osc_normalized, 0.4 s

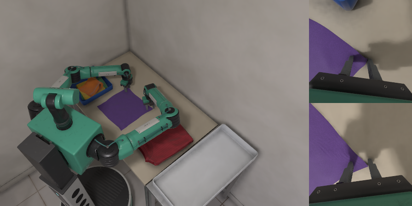R 653 -119 13, -1 1 -100, 73 -68 -2, 40. L 716 137 13, -2 0 -100, 99 12 -2, 39. Base. Camera -304 -755 1543, 52 33 -79, 53 -85 0

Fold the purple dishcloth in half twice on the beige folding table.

[-0.020, 0.020, 0.002, 0.016, -0.004, 0.005, 0.41, -0.024, -0.002, 0.001, -0.001, 0.009, 0.000, 0.44, 0.000, 0.000, 0.000]
